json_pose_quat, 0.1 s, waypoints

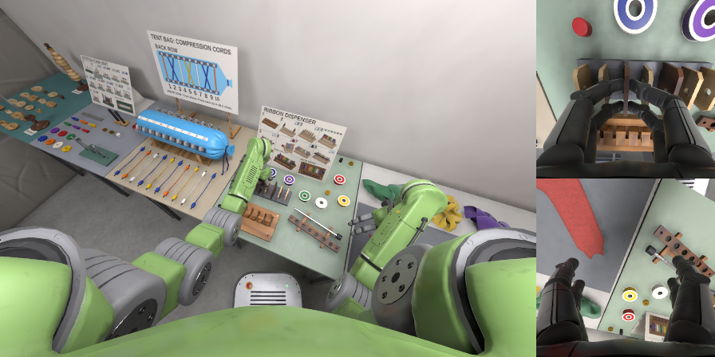R 304 -386 167, 0 0 -100, 0 100 0, 126, tips 18 -74 147, 18 74 147, -18 74 147, -18 -74 147. L 557 34 69, 0 0 -100, -37 -93 0, 0, tips 18 9 144, 18 -7 144, -18 -8 144, -18 8 144. Base. Head 0 57. Camera 103 -1 822, 54 0 -84, 0 -100 0
{"right": {"position": [0.304, -0.386, 0.167], "rotation": [0.001, 0.000, -1.000, -0.001], "gripper": 0.126, "thumb": [0.018, -0.074, 0.147], "index": [0.018, 0.074, 0.147], "middle": [-0.018, 0.074, 0.147], "ring": [-0.018, -0.074, 0.147]}, "left": {"position": [0.557, 0.034, 0.069], "rotation": [0.001, 0.982, -0.187, 0.001], "gripper": 0.000, "thumb": [0.018, 0.009, 0.144], "index": [0.018, -0.007, 0.144], "middle": [-0.018, -0.008, 0.144], "ring": [-0.018, 0.008, 0.144]}, "base": [0.000, 0.000, 0.000], "head": [0.002, 0.999]}

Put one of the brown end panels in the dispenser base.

{"right": {"position": [0.304, -0.386, 0.166], "rotation": [0.000, 0.000, -1.000, 0.000]}, "left": {"position": [0.557, 0.034, 0.071], "thumb": [0.018, -0.012, 0.132], "index": [0.018, 0.023, 0.125], "middle": [-0.018, 0.022, 0.125], "ring": [-0.018, -0.022, 0.124]}, "head": [-0.001, 0.999]}
